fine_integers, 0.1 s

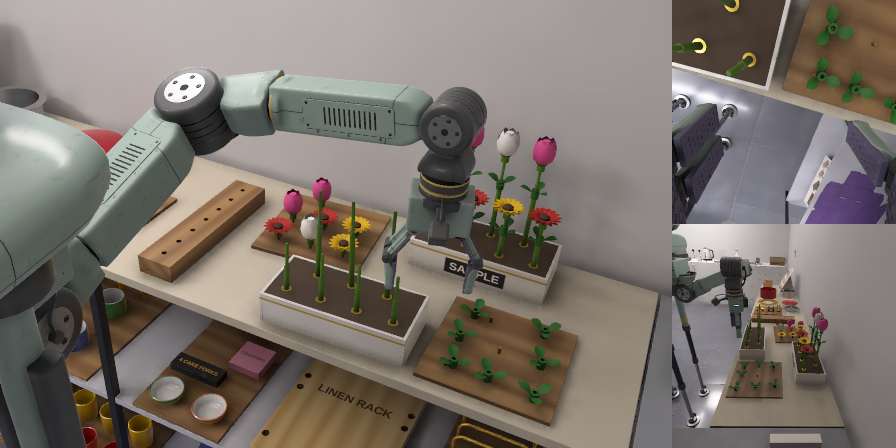R 555 -419 176, 0 1 -100, 20 -98 -1, 96. Base. Camera -257 -557 799, 79 27 -55, 35 -94 4
55513,-41915,17615,-31166,-3106,-24,9605,0,0,0

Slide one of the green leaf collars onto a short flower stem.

55439,-43228,17515,-31256,-3132,-63,10548,0,1,1
